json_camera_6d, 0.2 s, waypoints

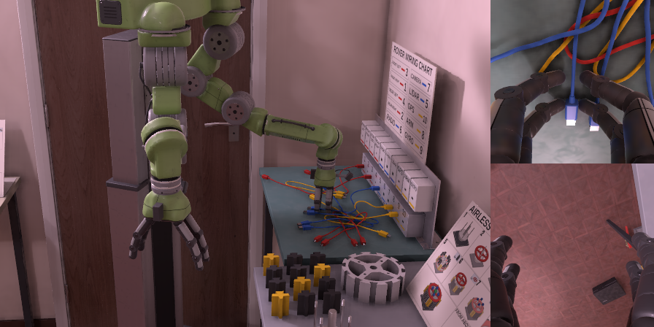R -159 190 1300, -1 93 37, 96 12 -27, 126, tips 18 -74 147, 18 74 147, -18 74 147, -18 -74 147. L 263 150 2098, -1 93 37, -22 35 -91, 14, tips 19 15 147, 18 -15 146, -18 -15 147, -18 15 147. Base. Camera 918, 1 -93 -37
{"right": {"position": [-0.159, 0.190, 1.300], "rotation": [0.291, -0.350, 0.890, 0.957, 0.115, -0.267], "gripper": 0.126, "thumb": [0.018, -0.074, 0.147], "index": [0.018, 0.074, 0.147], "middle": [-0.018, 0.074, 0.147], "ring": [-0.018, -0.074, 0.147]}, "left": {"position": [0.263, 0.150, 2.098], "rotation": [0.975, 0.093, -0.200, -0.220, 0.353, -0.909], "gripper": 0.014, "thumb": [0.019, 0.015, 0.147], "index": [0.018, -0.015, 0.146], "middle": [-0.018, -0.015, 0.147], "ring": [-0.018, 0.015, 0.147]}, "base": [0.000, 0.000, 0.000]}

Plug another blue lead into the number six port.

{"right": {"position": [-0.159, 0.190, 1.301], "rotation": [0.291, -0.349, 0.891, 0.957, 0.115, -0.267], "gripper": 0.126, "thumb": [0.018, -0.074, 0.147], "index": [0.018, 0.074, 0.147], "middle": [-0.018, 0.074, 0.147], "ring": [-0.018, -0.074, 0.147]}, "left": {"position": [0.262, 0.153, 2.100], "rotation": [0.976, 0.099, -0.197, -0.219, 0.354, -0.909], "gripper": 0.008, "thumb": [0.019, 0.009, 0.144], "index": [0.018, -0.007, 0.143], "middle": [-0.018, -0.007, 0.143], "ring": [-0.018, 0.007, 0.143]}, "base": [0.000, 0.000, 0.000]}
